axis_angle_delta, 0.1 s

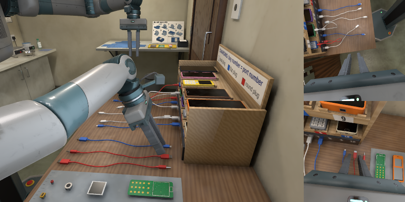R 629 -292 40, 41 -11 -91, -27 -96 0, 28. L 605 228 209, -5 -20 -98, -96 26 0, 24. Camera 524 -717 416, 16 88 -45, 98 -18 0

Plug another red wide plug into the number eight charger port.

right position: 0.1 -0.1 -0.2
left position: 0.0 0.0 0.0
